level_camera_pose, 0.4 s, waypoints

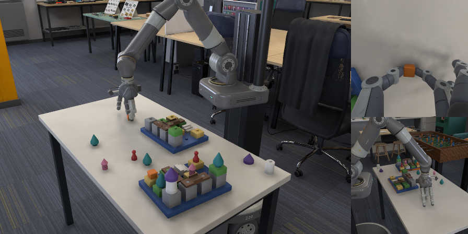R -233 657 1457, 0 100 0, -41 0 91, 23, tips 0 -25 175, 30 110 168, 0 21 178, -30 111 168. Base. Camera 684, 0 42 91, 100 0 0
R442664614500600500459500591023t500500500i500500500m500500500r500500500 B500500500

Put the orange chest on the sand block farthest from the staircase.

R442662614500600500459500591008t500511497i500487507m500482494r500487508
